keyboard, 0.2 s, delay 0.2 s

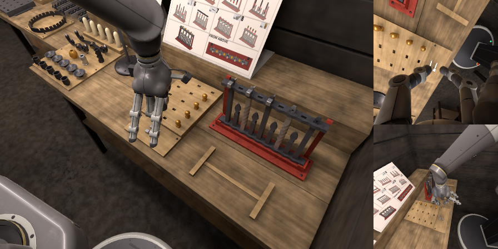R -112 517 463, -1 100 -3, -29 -3 -96, 19, tips 0 -22 176, 30 124 157, 0 20 178, -30 125 157. Base. Camera 668, -5 79 62, 100 6 0

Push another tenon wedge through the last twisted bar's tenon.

> a24 f29 w6 e6
